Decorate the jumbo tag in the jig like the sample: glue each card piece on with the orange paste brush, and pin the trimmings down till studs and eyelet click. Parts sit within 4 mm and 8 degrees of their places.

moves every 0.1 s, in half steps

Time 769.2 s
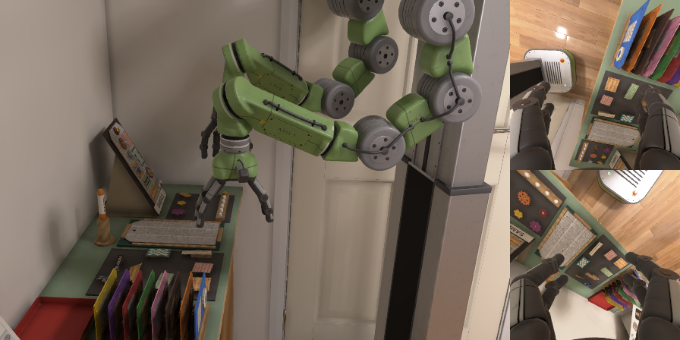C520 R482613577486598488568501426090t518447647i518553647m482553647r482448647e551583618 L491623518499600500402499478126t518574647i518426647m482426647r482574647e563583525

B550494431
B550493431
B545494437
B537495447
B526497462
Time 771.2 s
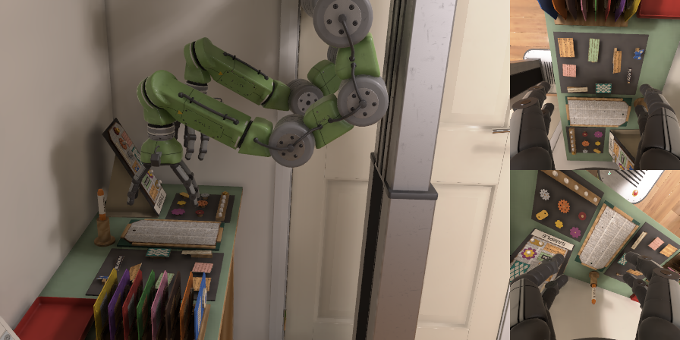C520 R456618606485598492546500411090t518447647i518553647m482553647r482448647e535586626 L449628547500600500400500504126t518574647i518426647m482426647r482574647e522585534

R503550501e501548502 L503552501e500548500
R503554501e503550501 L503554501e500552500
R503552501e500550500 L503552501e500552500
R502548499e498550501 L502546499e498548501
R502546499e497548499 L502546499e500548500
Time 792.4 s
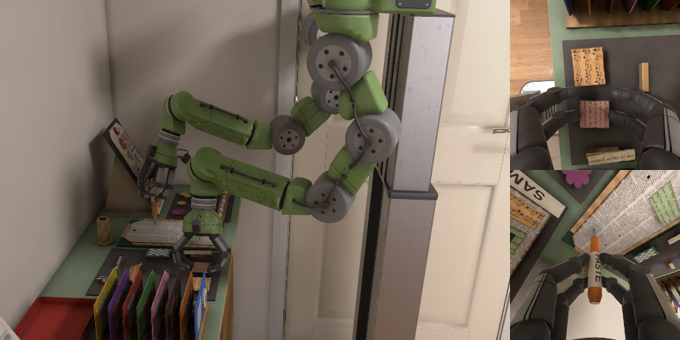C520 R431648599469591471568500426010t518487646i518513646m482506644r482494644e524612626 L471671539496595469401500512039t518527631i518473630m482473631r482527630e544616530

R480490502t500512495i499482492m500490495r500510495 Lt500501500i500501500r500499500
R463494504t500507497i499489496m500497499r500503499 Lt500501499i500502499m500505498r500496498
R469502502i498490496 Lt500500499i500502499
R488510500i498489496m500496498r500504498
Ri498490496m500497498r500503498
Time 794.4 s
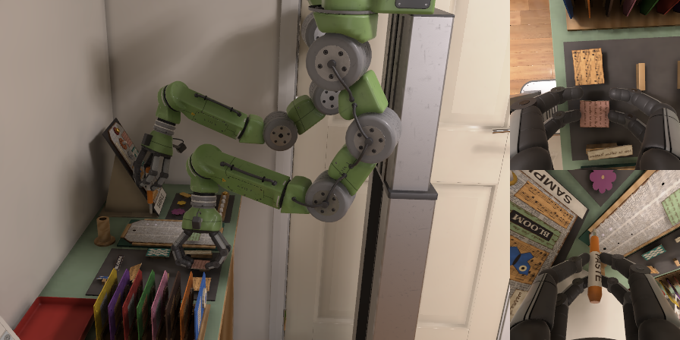C520 R428643609469591471568500426011t519486647i518514647m482507644r482493644e520610628 L470669540496595469401500512033t518525630i518477629m482473631r482527630e544615530

R555492565t500508497i499489496m500496499r500504499 L494478510
R560496574t500510496i499487494m500493497r500507497 L484486524
R559496572t500512495i499483493m500490496r500509496 L472494542500498500500
R552496564t500513495i499481492m500488495r500511495 L455500562500496500500
R543494556t500514494i499479491m500487494r500513494 L446502577
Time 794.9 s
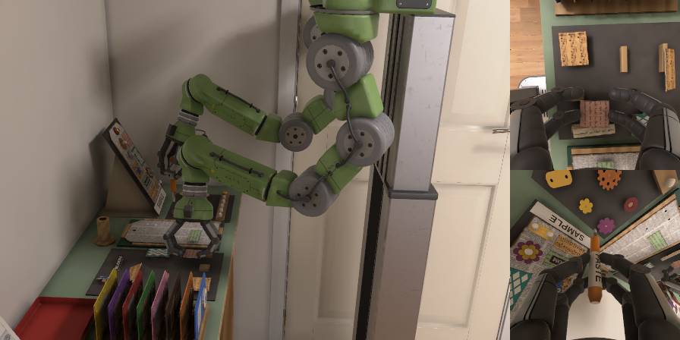C520 R442642627468590471568500426010t519487646i518513646m482506644r482494644e532611632 L463667550497595469401500511032t518525630i518477629m482473631r482527630e536614534

R533498543t500515493i499478490m500486493r500514493 L442500586500498500500
R526498531t500514494i499479491m500487494r500513494 L441498589501496502500
R517498518t500511495i499484493m500491496r500509496 L439498590
Rt500507497i499490496m500497499r500503499 L439500590503496501500
Rt500505498i499492497m500499500r500501500 L439502590
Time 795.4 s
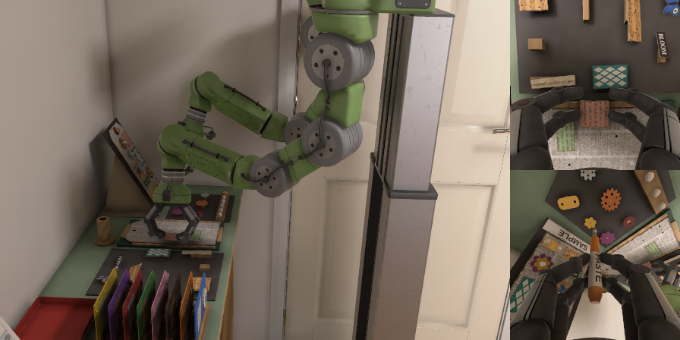C520 R446641632469591471568500426010t519487646i518513647m482506644r482494644e536611632 L449667571498595468400501508032t518525630i518477629m482473631r482527630e515610549

Ri499492497 L439500590503498501500
Ri499492497m500499499 L443500583502498503500
Ri499492497 L446500577502496503500
L455502564
L464502552
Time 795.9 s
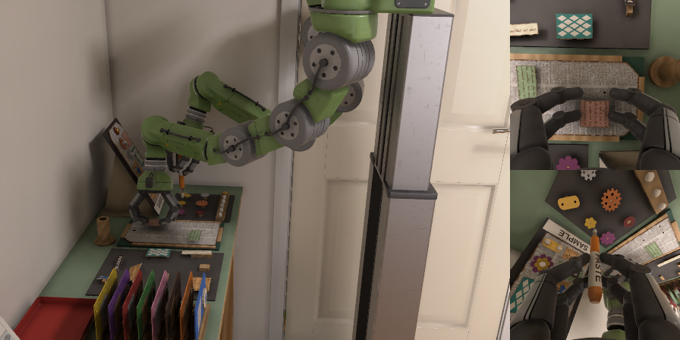C520 R446642632469591471568500426011t519487647i518514647m482507644r482493645e536611632 L434668593499595467400501505032t518525630i518477629m482473631r482527630e497598566

Ri499491497m500498499r500502499 L477510532
L489516516
L496514505
hold
hold
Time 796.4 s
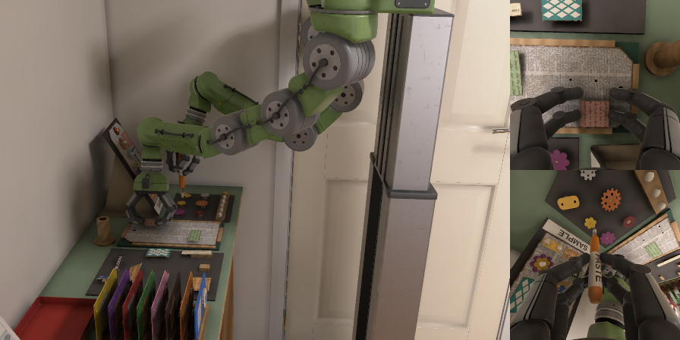C520 R446641632469591471568500426011t519487647i518514647m482507644r482493645e536611632 L431670596498595468400500505032t518525630i518477629m482473631r482527630e492593570

hold
hold
hold
L502498499500498500500
hold
hold
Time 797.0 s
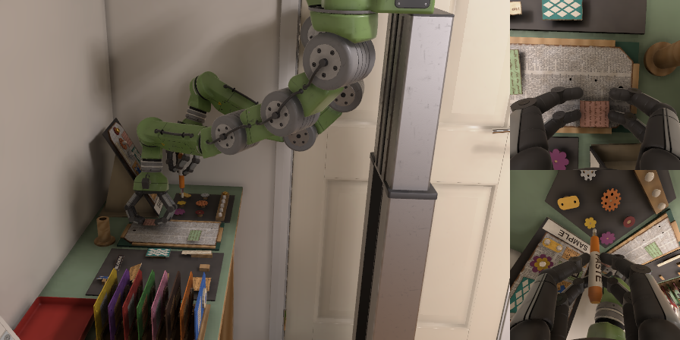C520 R446642632469591471568500426011t519487647i518514647m482507644r482493645e536611632 L431670597499595468400500504032t518525630i518477629m482473631r482527630e491593570

hold
hold
hold
R502498496
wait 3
L504500495500502500500
L504502495
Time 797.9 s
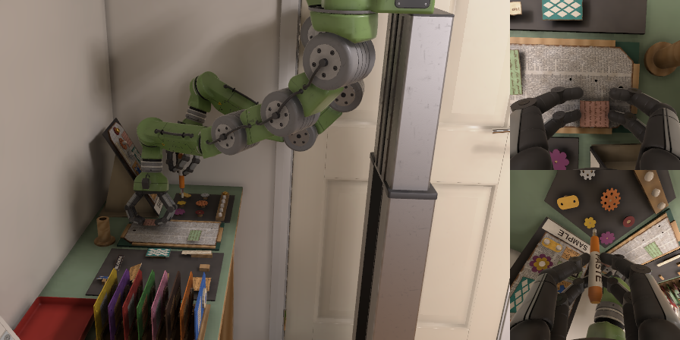C520 R446641632469591471568500427011t519487647i518514647m482507644r482493645e536611632 L431670596498595468400500505032t518525630i518477629m482473631r482527630e492593570

Lt500502501i500498501m500502500r500498500
L501500497t500506503i500493503m500497502r500503502
Lt500508504i500490504m500494503r500507503
Li500491502m500493502
Li500495501m500494502r500506502
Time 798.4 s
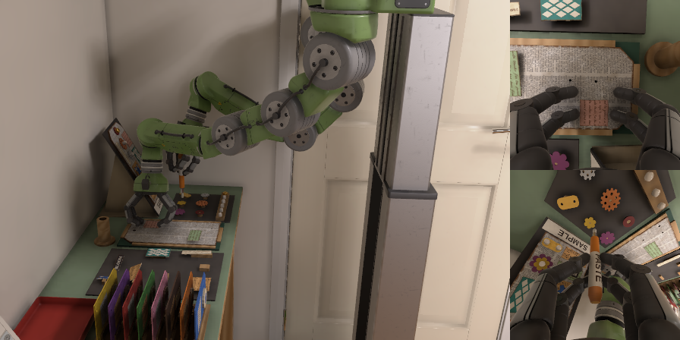C520 R446641632469591471568500426011t519487647i518514647m482507644r482493645e536611632 L431671596498595469400500505048t518533633i518468633m482469633r482531633e492593570

Lm500495501r500505501
Lm500496501
Lm500496501r500504501
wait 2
R509500472 L504488495m500497501
R516500441 L503476493500502500500t500497497i500502498m500502498r500498498
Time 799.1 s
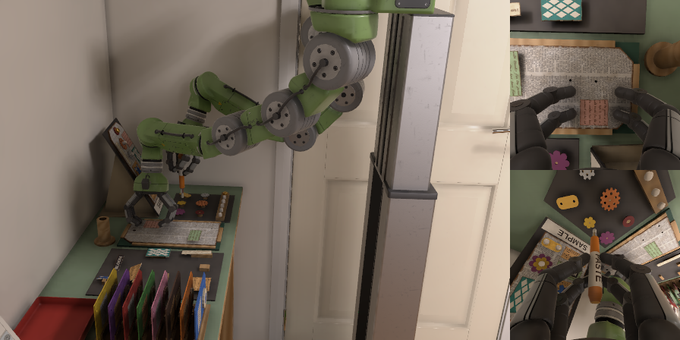C520 R447642631469591471568500426011t519487647i518514647m482507644r482493645e537611632 L431670596498595468400500505051t518533634i518467633m482464633r482536634e492594570

R525500413e530512487 L498472480503502501500t500492496i500508497m500510497r500490497
R530498398 L495480464507500500500t500489497i500511498m500513497r500487497
R534502389 L489490439512500500500t500492499i500510499m500511499r500489499
R532504386m500497499 L485498420513502499500t500493500i500511500m500511500r500489500
R532506386t500508497i500489496m500495498r500504498 L481504406514502501500t500495500i500505500m500505500r500495500
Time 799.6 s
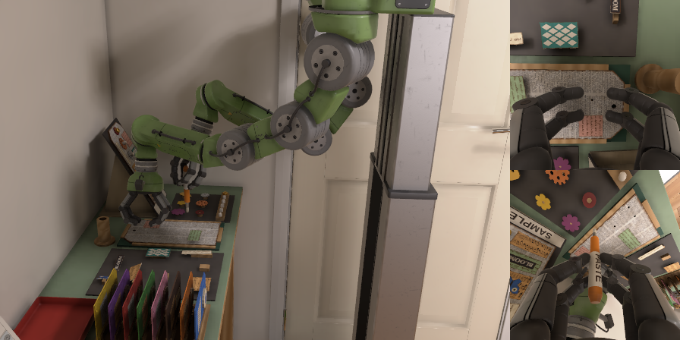C520 R453642605469591472568501426011t519487647i518514647m482507644r482493645e545613629 L429666585498597476400499506027t518522630i518479631m482478631r482522631e495600560

R528504388t500509496i500487495m500494497r500506497 L479506398516504500500t500499500i500505500m500505500r500495500
R524502400t500510495i500485494m500492496r500508496 L478504397516504500500t500499500m500503500r500497500
R521502415t500511495i500484493m500491496r500509496 L476502398516502500500t500498500
R518510440t500513495i500481492m500488495r500511495 L477502399516502500500t500497500
R513518464t500512495 L481502402514502501500t500499500i500504499m500504499r500496499
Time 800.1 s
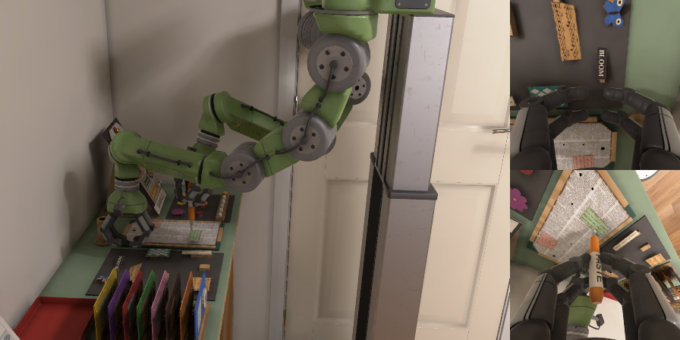C520 R459644582469591472568501426010t519488646i518513647m482506644r482494644e545613628 L422668560498600491400499509018t518518630i518484631m482483631r482516631e498606544

R507514484t500508497i500487495m500495498r500505498 L483502412513502502500t500499500i500501500m500501500r500499500
Rt500506498i500490496m500498499r500502499 L487502428512502500500t500499500
Rt500505498i500491497 L491506450509502499500i500498500m500499500r500501500
Rm500498499r500502499 L495512468505500501500i500499500m500499500r500501500
Ri500492497m500498499r500502499 L499510487
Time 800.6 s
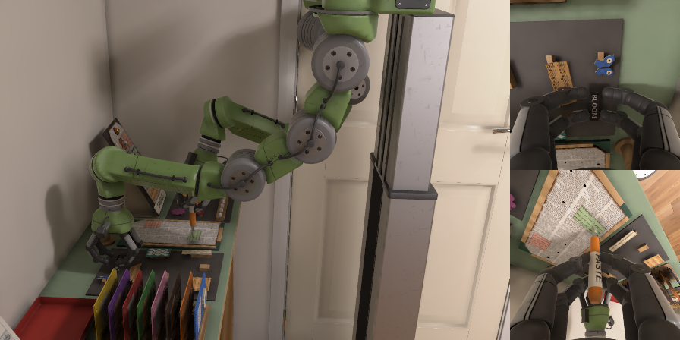C520 R460646580469591471568500426011t519487647i518514647m482506644r482493644e546614628 L419669544498600500401498510016t518516630i518484630m482485631r482515631e497606535

Rm500499499
L503498501
hold
hold
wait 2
Ri500491496m500497499
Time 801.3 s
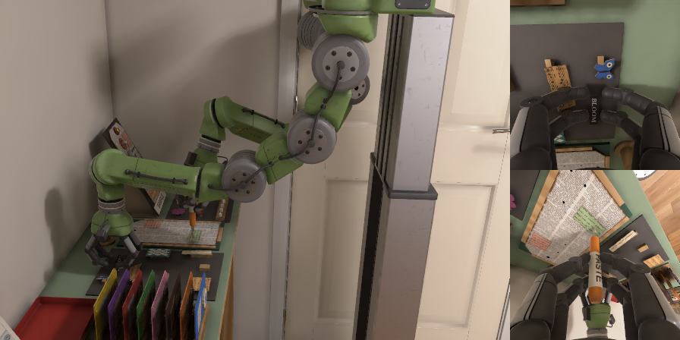C520 R460646580469591471568500426011t519487647i518514647m482507644r482493644e546614628 L419670543497600500401497510016t518516630i518484630m482484631r482516631e497607535

hold
L501498502
R502500503t500507497r500503499
Rm500497499
Ri500490497
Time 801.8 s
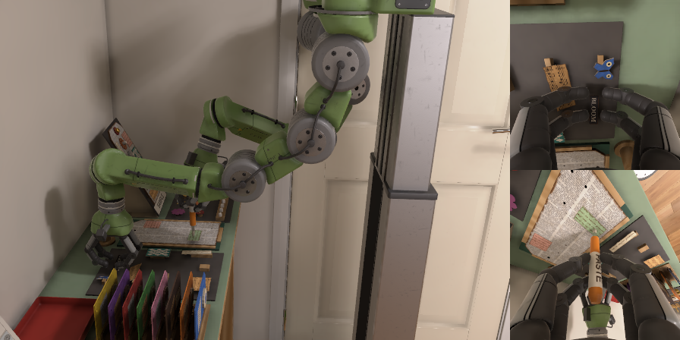C520 R460646580469591471568500426011t519487646i518514647m482507644r482493644e546614629 L419670543497600500401497510016t518516630i518484630m482484631r482516631e497607535

R502498499 L503498501
R502500499i500489496 L503500501
R503508501 L501506502500502496500
R504516502i500490496 L501512502498504492500
R504512502 L501514502
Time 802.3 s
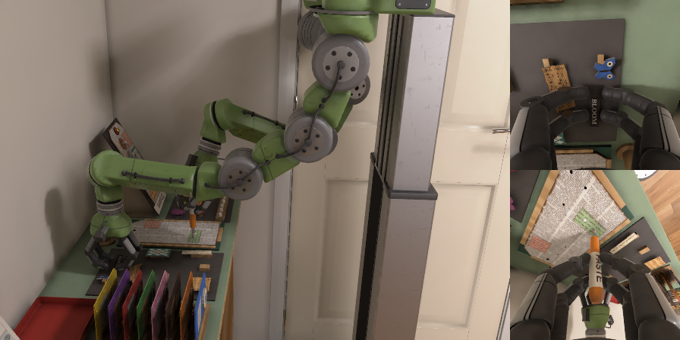C520 R460648580469591471568500427010t519487646i518513647m482507644r482493644e546614629 L419672543501600499401501512016t518516630i518484630m482484631r482516631e495606536

L500514500t500497500i500502500m500503500r500497500
Ri500489496m500496498r500504498 L500508500t500495500i500505500m500505500r500495500
R503500501t500508497i501487495m500494497r500506497 L503500501t500495500m500505500r500495500
R503494501t500510496i501485494m500492496r500508496 Lt500496500i500505500m500505500r500495500
R502488503t500512495i501482492m500490495r500510495 Lt500497500i500505500m500500499r500499499
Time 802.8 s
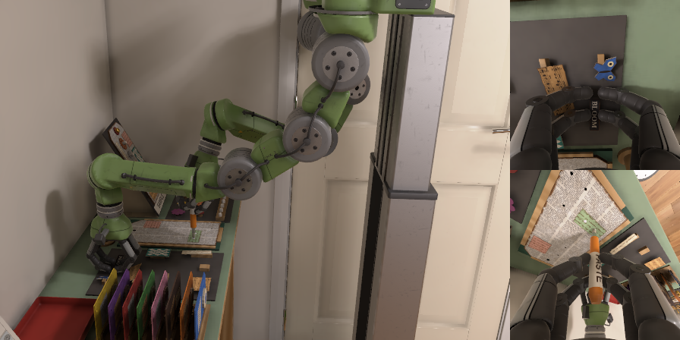C520 R460647581469591471568500427010t519488646i518513647m482506644r482494644e547614629 L419673544501600499401501512005t518510630i518490630m482487632r482513632e495606536

R503490512t500507498i501489496m500496499r500504499 Lt500497500i500505500m500500499
R503496521i501490496m500497499r500503499 Lt500496500i500505500r500500499
R503500528i501490496 Lt500496500i500504500
R502500527t500506497m500497499r500503499 Lt500496500
R501506518i501491497m500498499r500502499 Lt500500498i500503498m500503498r500497498
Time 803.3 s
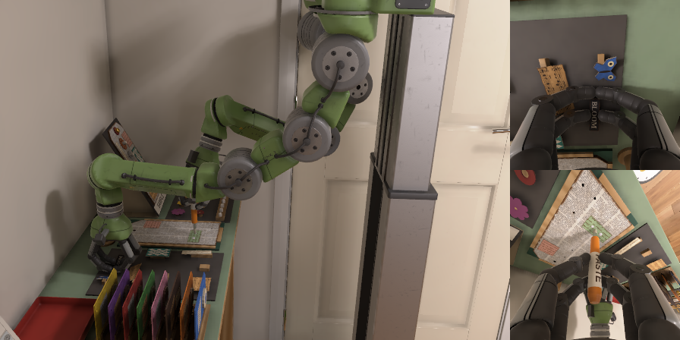C520 R460647586469591471568500426010t519487647i518513647m482507644r482494644e548614630 L419673544501600499401501512000t518506631i518494631m482487631r482513631e495606536

R502512508i501492497r500501499 Lt500499498i500504497m500505498r500495498
Ri501492497
R502504499i501491497r500503499
Rt500508497i501487495m500494498r500506498 Lt500499499
R502502499t500510496i501484493m500491496r500509496
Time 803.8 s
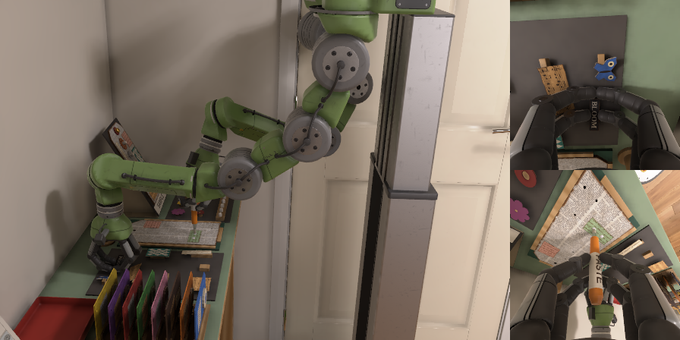C520 R460648586469591471568500427010t519487646i518513647m482506644r482493644e549614630 L419673544501600499401501512000t518507630i518495630m482487631r482512631e495606536

R503494501t500512495i501482492m500489495r500511495
R502486503t500513494i501480491m500488494r500513494
R499482522t500511495i501483493m500490495r500510495
R496484537t500506498i501490497m500497499r500503499
R498490532i501490497
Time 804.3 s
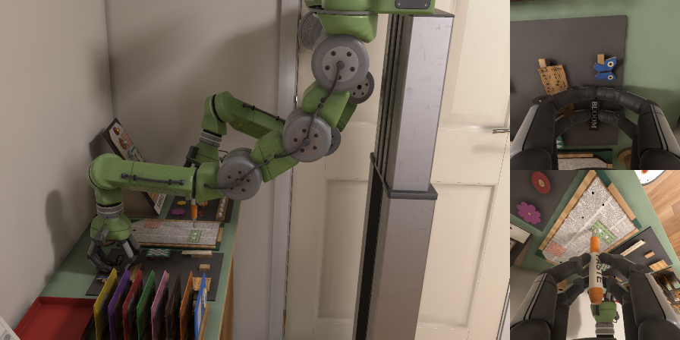C520 R460645591469591471568500427010t519487646i518513647m482506644r482494644e549614630 L419673544501600499401501512000t518508630i518495630m482487631r482512631e495606536

Ri501490496
Ri501490496m500497499r500503499
R502500499i501491497m500498499
Rt499506498i501492497r500502499
Ri501492497
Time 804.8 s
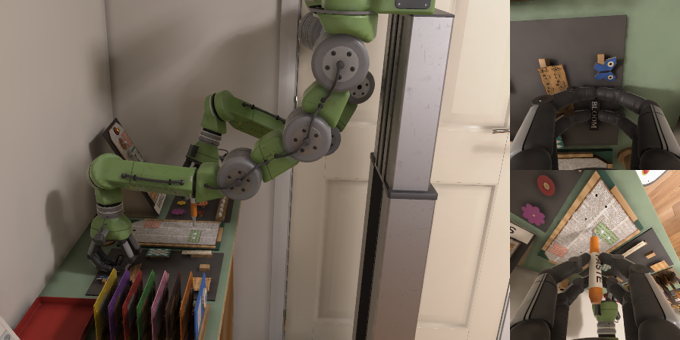C520 R459645592469591471568500427010t518487647i518513647m482507644r482493645e549613630 L419673544501600499401501512000t518508630i518495630m482487631r482512631e495606536

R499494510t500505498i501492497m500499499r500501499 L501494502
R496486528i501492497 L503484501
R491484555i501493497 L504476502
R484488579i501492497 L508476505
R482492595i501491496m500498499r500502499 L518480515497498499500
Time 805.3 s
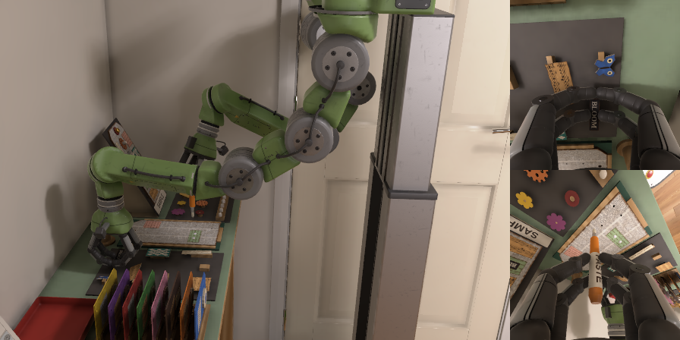C520 R457642605469591471568500427011t519487647i518513647m482507644r482493644e549613629 L419669544500600499401500511000t518508630i518495630m482487631r482512631e496606536

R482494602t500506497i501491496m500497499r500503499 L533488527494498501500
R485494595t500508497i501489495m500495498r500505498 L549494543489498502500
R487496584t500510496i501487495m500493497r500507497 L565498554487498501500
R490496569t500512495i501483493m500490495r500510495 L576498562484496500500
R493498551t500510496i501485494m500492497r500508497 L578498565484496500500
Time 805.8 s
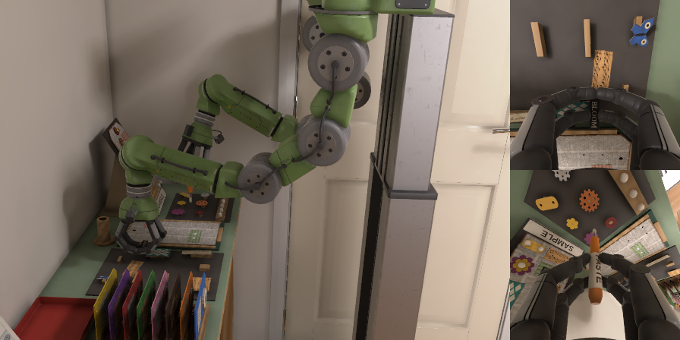C520 R453642626469590471568500427009t519488646i518513646m482506644r482494644e544612630 L434668557499599488400500509000t518508630i518495630m482487631r482512631e507610541

R496496533t500511495i501483493m500491496r500510496 L580498571484496500500
R499498514t500506497i501490496m500497499r500503499 L581498573484496500500
Rt500506498i501491497 L581496570484496500500
Ri501491497m500498499r500502499 L577494563484498500500
Ri501491497m500497499r500503499 L571496556486498499500
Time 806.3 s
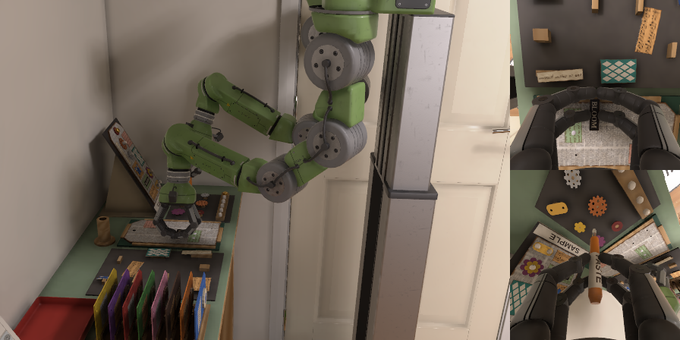C520 R452641629469591471568500427010t519487646i518513647m482506644r482493644e542611630 L454667574497596474400499506000t518508630i518495630m482487631r482512631e519612546

Ri501491497 L557500545490498499500
Ri501491497m500497499 L540508532493498500500
Rt500506498i501491497m500498499r500502499 L526516520495498499500
Rt500505498i501492497 L513516511
Ri501492497m500499499 L507508503
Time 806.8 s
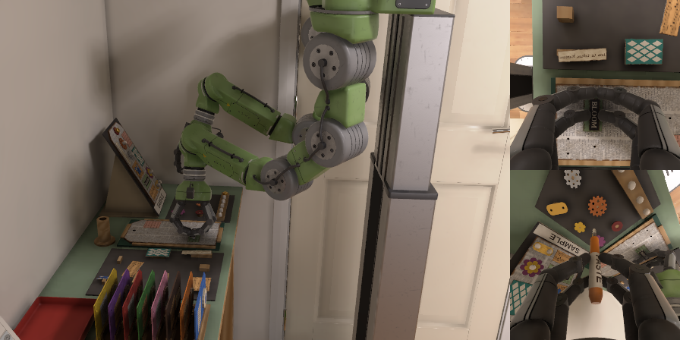C520 R452642629469591471568500426010t519487647i518513647m482507644r482493645e542611630 L462669580498595468400500504000t518508630i518495630m482487631r482512631e521612550

Ri501492497r500501500
Ri501492497m500499500
Ri502492497
Ri502492497
Ri502492497r500501499
Ri502493497
Rt500504498i502493497
Ri502493497
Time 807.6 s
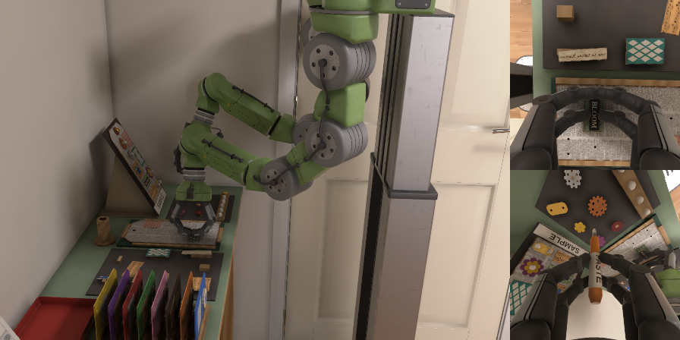C520 R452642629469591471568500426010t519487646i518513647m482507645r482493645e542611630 L462669580499595469400500505000t518508630i518495630m482487631r482512631e521613549

Rt500505498i502493497
Rt500506498i502492497m500497499r500503499
Rt500507497i502491496m500496498 L501500497
Ri502491496r500504498
R501498497i502491497
Ri502490497
Ri502490496
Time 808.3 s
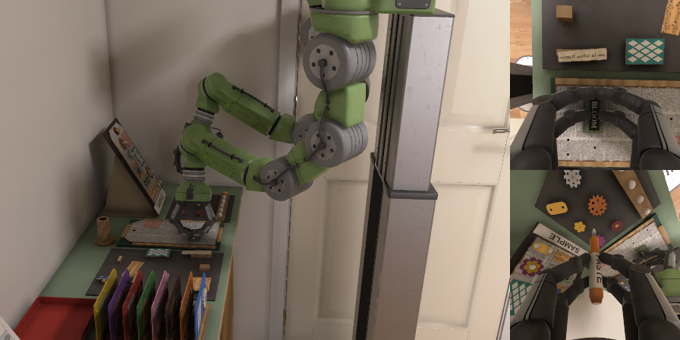C520 R452641629469591471568500426010t519488646i518513647m482506644r482493644e542611630 L462670580499595469400500505000t518508630i518495630m482487631r482512631e521613549

Ri502489496
Ri502489496
Ri502490496 L503502498
Ri502490496 L505506497
Ri502490496 L505506497t500501500i500499499m500502498r500498498
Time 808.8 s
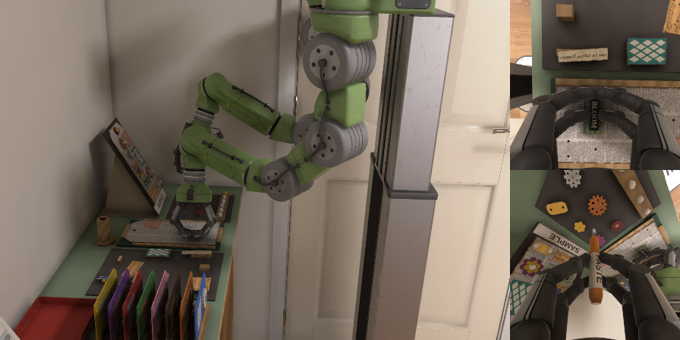C520 R452641629469591471568500426010t519487646i518513647m482506644r482493644e542611630 L462671580499595469400500505000t518508630i518495630m482487631r482512631e522613549

Ri502490496 Lt500507500i500492500m500498499r500502499
Ri502490496 L503500498t500510502i500488501m500495500r500506500
Ri502490496 Lt500509500i500489501m500494500r500506500
Ri502490496 Lt500505500
Ri502490496 Lm500498500
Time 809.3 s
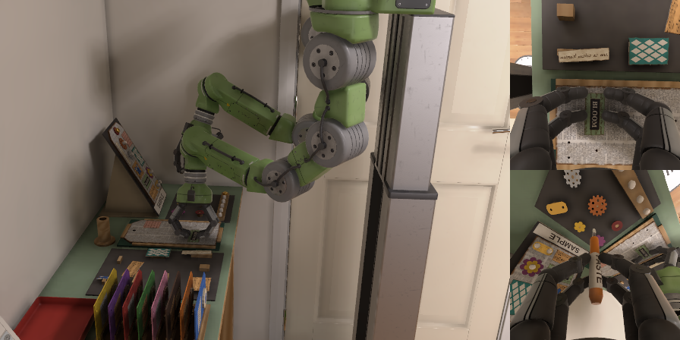C520 R452641629469591471568500426010t519487646i518513647m482506644r482493644e542611630 L463671580499595469400500505020t518519630i518482631m482481630r482518630e522613549

Ri502490496
Ri502490496 Li500499500
Ri502490496
Ri502490496
Ri502489496 L502496499
Ri502489496 L502484499
R503500493i502490496 L502472496t500503500i500497500m500497500r500503500
R501500471i502490496 L505472481t500508500i500492500m500492500r500508500
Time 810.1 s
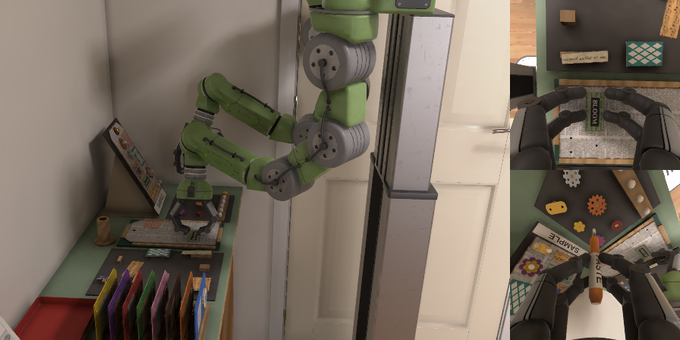C520 R452642628469591471568500426010t519487646i518513647m482506644r482493644e542612630 L463667579498595469400500505025t518520631i518480631m482480631r482520630e522612549

R498502445i502490496e504508495 L509482460t500513501i500487500m500487500r500513500
R496502419i502490496e501508495 L513492432500498500500
R496502400i502490496e499506494 L512496411t500506501
R493500390i502490496e491504493 L516498397
R492502389t499508497i502487495m500494498r500506498 L515500393498498501500t500500499
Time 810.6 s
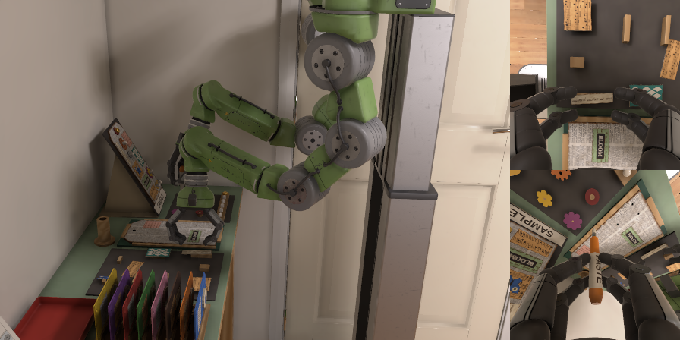C520 R451642608469591472568500426010t519487646i518513647m482506644r482493644e542613629 L465665562498595470400500504048t518533632i518468631m482468631r482532631e530614539

R494504392t499510496i502485493m500492496r500508496 L518500394
R495504398t500511495i502483492m500490495r500510495 L519500395497498499500
R496504407t500512494i502482491m500489494r500512494 L517500396
R497506420t500514494i502480491m500487494r500513494 L515502400497498499500
R498512443t500515494i502479490m500486493r500515493 L514502410
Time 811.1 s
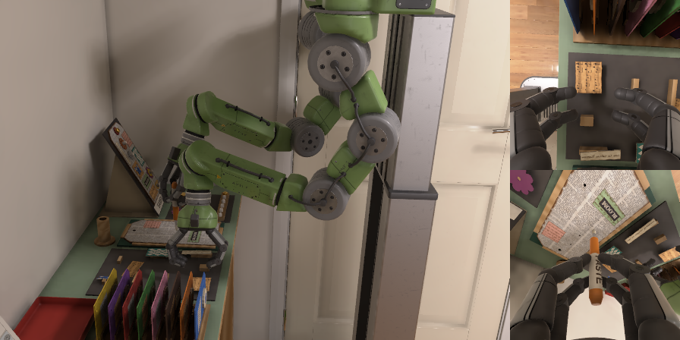C520 R449644582469591472568500426008t518488646i518512646m482505644r482494644e537613625 L469666533499595469400500502048t518532631i518468631m482468631r482532631e542615531

R500518465t500515493i502478489m500485492r500515492 L512502423498498501500
R502512485i502478489 L510506443
R502504496t500509496i502486494m500492496r500508496 L508512463
R501500502498500501500t500505498i502491497m500498499r500502499 L506510483
Ri502491497 L501504495
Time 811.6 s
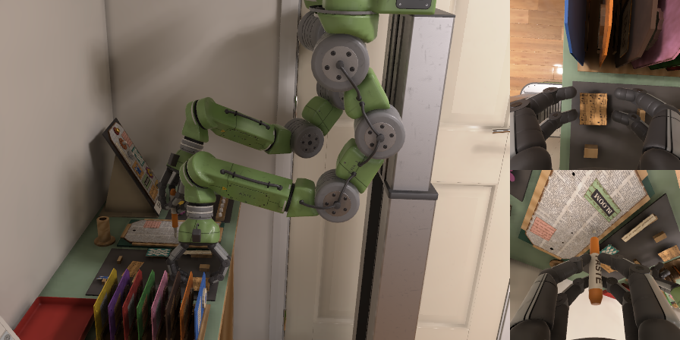C520 R448647579469591471568500426009t518488646i518512646m482506644r482494644e536613625 L471668522499595469400500501048t518532631i518468631m482468631r482532631e547615530

Ri502491497
R503498501i502491497
Ri502491497
Ri502491496
Ri502491496
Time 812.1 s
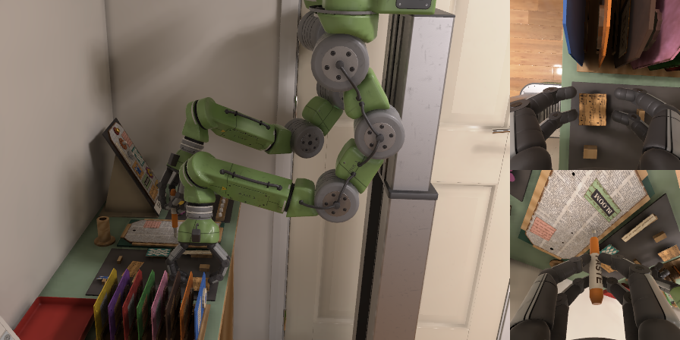C520 R449647579469590471568500426009t518488646i518513646m482506644r482493644e536614625 L471668522499595469400499501048t518532631i518468631m482468631r482532631e547615530

Ri502491496m500497499
Ri502491497
Ri502491497
Ri502491497
Ri501490497
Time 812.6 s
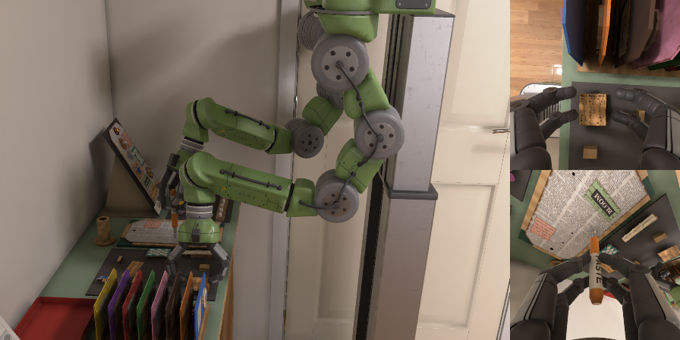C520 R449647579469590471568500426009t518488646i518513647m482507644r482494644e536614625 L471668522499595469400499501048t518532631i518468631m482468631r482532631e547615530

Ri501491497
R502498503i501491496
Ri501491496r500503499
Ri501491496
Ri501491497
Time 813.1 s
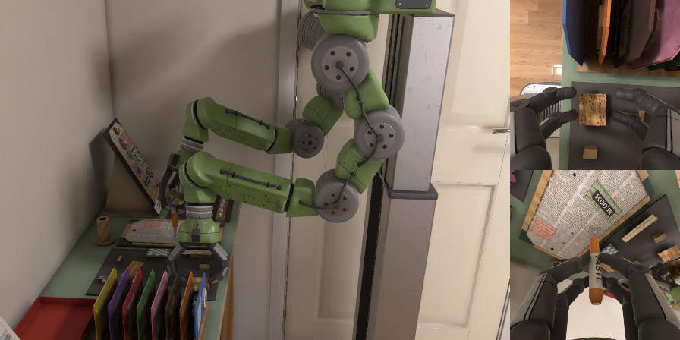C520 R449647579469590471568500426009t518488646i518512646m482507644r482493644e536614625 L471668522499595469400499501048t518532631i518468631m482468631r482532631e547615530

hold
R503504501 L503502501
R503512501 L503508498
R503514501 L504514495
L504516495
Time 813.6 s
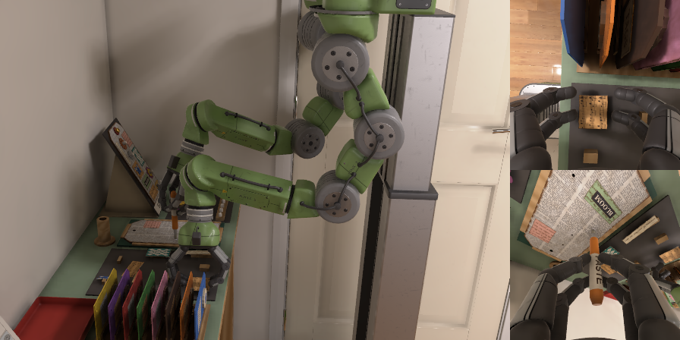C520 R449648579469590471568500426009t518488646i518513647m482507644r482493644e537614625 L471670521499595469400500501048t518532631i518468631m482468631r482532631e548616530

Ri501490496 L503512498t500496500i500505500m500505500r500495500
Rt500507497i501489495m500495498r500505498 L503504501500500500500
R503500501t500509497i501487495m500493497r500507497 Li500505500m500505500r500495500
R503494501t500510496i501485494m500491496r500509496 Lt500495500i500505500m500505500r500495500
R503490505t501512495i501483493m500489495r500511495 L501500502t500497499i500503499m500503499r500497499
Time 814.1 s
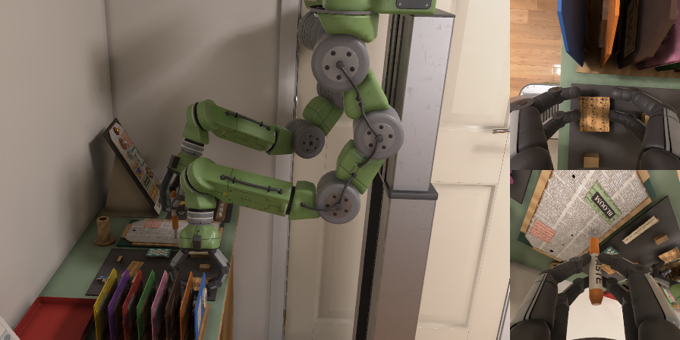C520 R449648579469590471568500426008t518488646i518512646m482506644r482494644e537614625 L471671521499595469400500501036t518526631i518474631m482472631r482527631e548616530

R503490517t501507497i501489496m500496498r500505498 Li500503498m500504498r500496498
R503494528t500505498i501493497m500499499r500501499
R504498535t500504498m500499500r500501500
R505502527i501494498m500499500r500501500
R504508514t500505498i501493497
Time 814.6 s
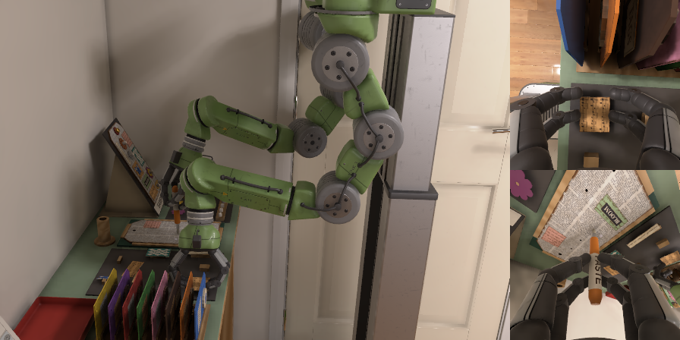C520 R449647585469590471568500426009t519487646i518512647m482507645r482493645e539614626 L471671521499595469400500501033t518525630i518476629m482472630r482528630e548616530

R502510503m500497499r500503499
Rt500506498i501492497
Ri501492497
Rt500507497i501490496m500495498r500505498
R503496501t500508497i501489496m500494497r500506497
R501488502t500509497i501487495m500492497r500508497
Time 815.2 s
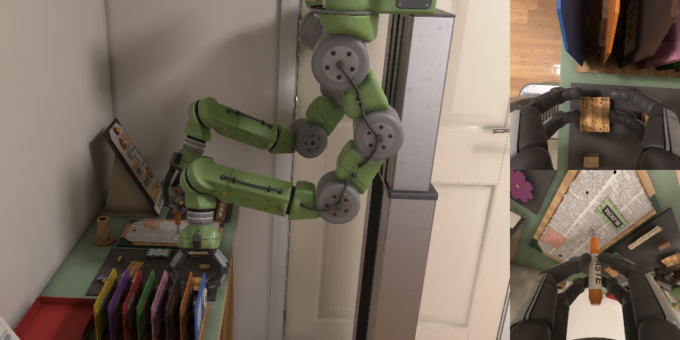C520 R449648586469591471568500426008t518488646i518512646m482506644r482494644e539614627 L471671521499595469400500501033t518525630i518476629m482472630r482528630e548616530

R498482513t500508497i501489496m500495498r500505498
R493482535t500505498i501493497m500498499r500502499
R492486537i501493498m500499500r500501500
R495492524t500504499i501494498
Ri501494498m500499500r500501500
